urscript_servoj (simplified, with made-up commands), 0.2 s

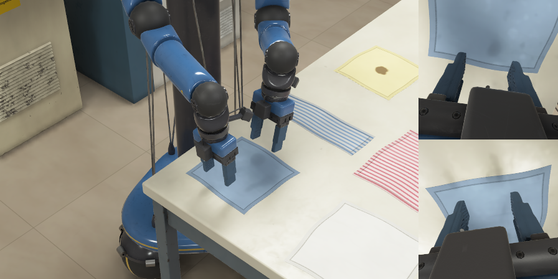R joints -25 42 50 5 -94 73, 600 46 916, -7 7 -100, -75 -67 0, 60. L joints -2 6 106 8 -104 -43, 492 167 916, 13 -14 -98, -75 -66 0, 60. Torso joints 745. Camera 1798 11 2015, -77 1 -64, 4 100 -3
right: servoj([-0.4301, 0.7301, 0.8785, 0.0956, -1.6369, 1.2782])
right: rq_move(92)
left: servoj([-0.0429, 0.1061, 1.8459, 0.1440, -1.8152, -0.7585])
left: rq_move(92)
set_torso([0.745])

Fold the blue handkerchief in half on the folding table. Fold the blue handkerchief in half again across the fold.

right: servoj([-0.4401, 0.7393, 0.7877, 0.0958, -1.5550, 1.2804])
left: servoj([-0.0613, 0.1129, 1.7625, 0.1391, -1.7374, -0.7518])
